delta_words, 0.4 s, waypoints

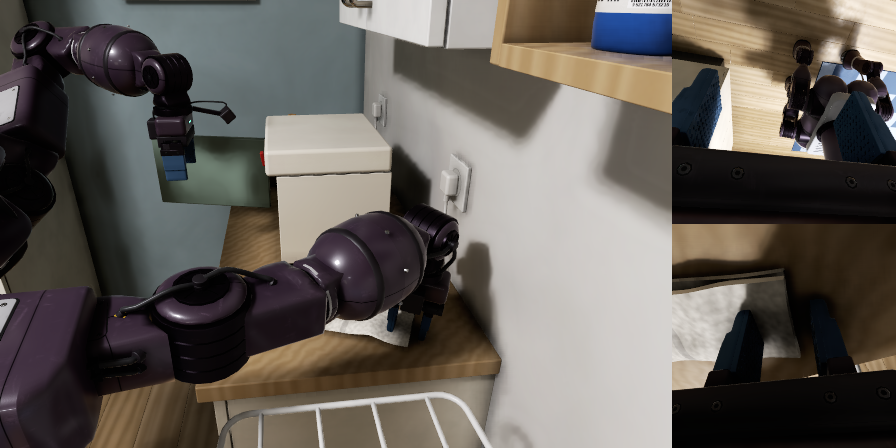R 119 476 606, -10 99 4, 95 11 -29, 40. L -307 290 869, 0 100 0, 13 0 -99, 94. Camera 1292, 0 44 90, 100 0 0

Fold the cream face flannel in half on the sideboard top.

R left 3 down 5 away 1 tipaway 0 close 16 L right 1 tipaway 0
